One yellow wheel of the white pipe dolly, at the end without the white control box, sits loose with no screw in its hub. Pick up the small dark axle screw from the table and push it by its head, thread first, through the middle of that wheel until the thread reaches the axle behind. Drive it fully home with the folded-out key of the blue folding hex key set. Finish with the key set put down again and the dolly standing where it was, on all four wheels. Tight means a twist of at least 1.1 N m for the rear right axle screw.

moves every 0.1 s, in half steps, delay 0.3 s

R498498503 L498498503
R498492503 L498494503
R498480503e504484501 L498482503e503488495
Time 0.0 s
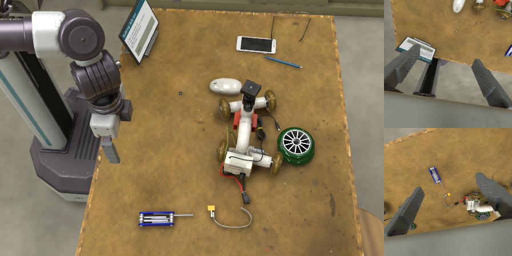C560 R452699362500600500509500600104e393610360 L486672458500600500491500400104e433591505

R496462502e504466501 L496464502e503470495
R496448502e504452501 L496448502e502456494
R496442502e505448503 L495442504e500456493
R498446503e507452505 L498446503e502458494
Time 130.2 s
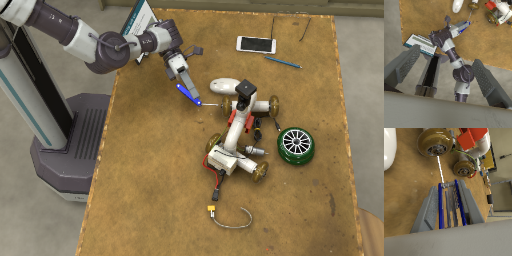C560 R498760427547537420497410457036e436701428 L486652458500600500491500400104e432571505

R499496497500494500500
R500498493500490500500
R498498492500492500500
R499498497
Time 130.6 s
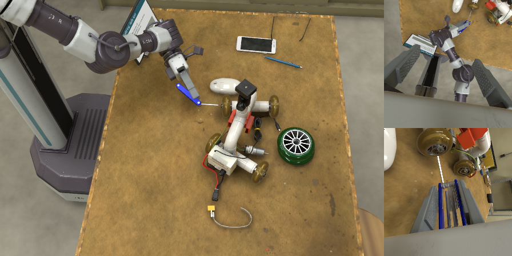C560 R497760427547537420497410456036e436701429 L486652458500600500491500400104e432571505

R500496500
R502496501
R503496499
R503496499
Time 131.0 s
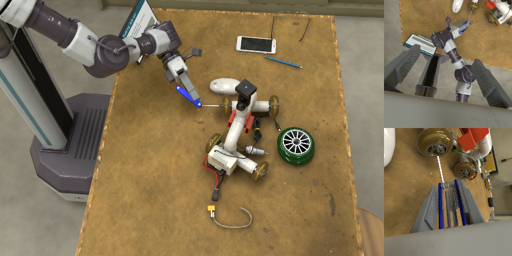C560 R498760426551537422499410456036e436701425 L486652458500600500491500400104e432571505

R503496499
R502496501
R502496501
R502496501
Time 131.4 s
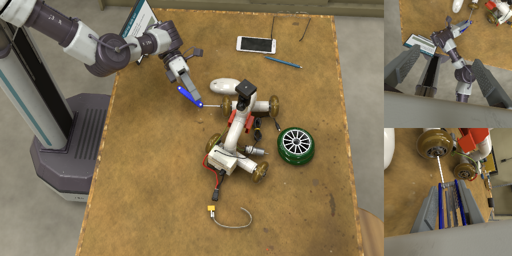C560 R499760426550537422499410456036e436700426 L486652458500600500491500400104e432571505

hold
hold
hold
hold
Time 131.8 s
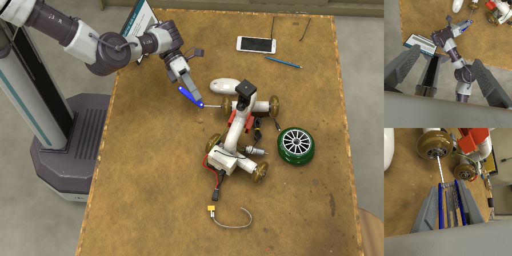C560 R499760425550537422499410456036e437700426 L486652458500600500491500400104e432571505

R499498502
R494498501
R492496502
R489496502
R491496503
hold
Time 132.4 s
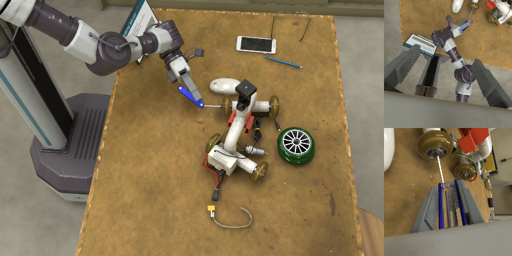C560 R499760425550537422499410456036e437700426 L486652458500600500491500400104e433571505

hold
R499498502
R502498501
R503496499
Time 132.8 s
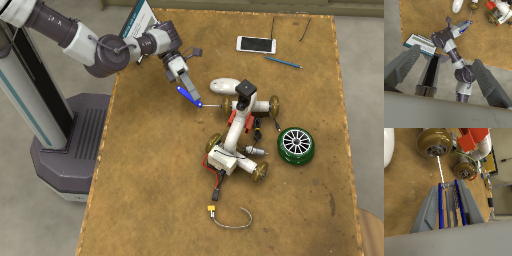C560 R498760426551537422499410456036e436701425 L486652458500600500491500400104e432571505

R502496501
R502496501
R502496501
R502496501
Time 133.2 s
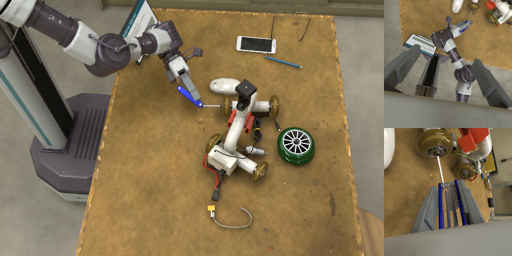C560 R499760426551537422499410456036e436700426 L486652458500600500491500400104e432571505

hold
hold
hold
hold
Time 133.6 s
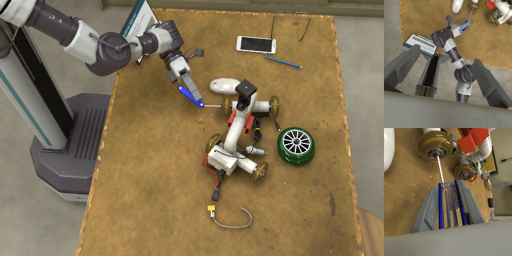C560 R500760425550537422499410456036e437700426 L486652458500600500491500400104e432571505

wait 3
R497498501507500500500
R498498499517500500500
R499498497530500499500
R499498494542500499500
R499498494550500498500
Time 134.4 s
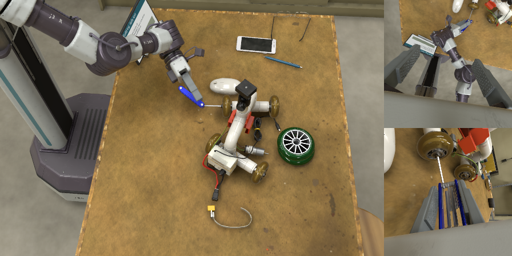C560 R500760426550539423499411455036e437700425 L486652458500600500491500400104e432571505

R497500493554500498500
R499498494554500498500
R499498494556500499500
R498498496556502499500
